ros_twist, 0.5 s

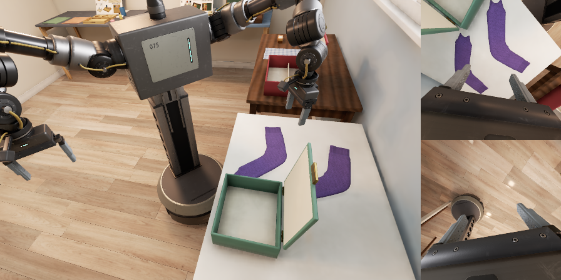R 382 -505 1128, 0 0 -100, 0 -100 0, 110. L 557 270 1081, -1 -4 -100, -95 31 0, 87. Base. Camera 970 -265 1581, -65 30 -70, 49 87 -8

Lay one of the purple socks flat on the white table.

right_twist: {linear: {x: 0.000, y: 0.001, z: 0.001}, angular: {x: 0.00, y: 0.00, z: 0.00}}
right_gripper: {position: 0.110}
left_twist: {linear: {x: 0.078, y: 0.238, z: -0.129}, angular: {x: -0.05, y: 0.00, z: 1.45}}
left_gripper: {position: 0.074}
cmd_vel: {linear: {x: 0.000, y: 0.000}, angular: {z: 0.000}}
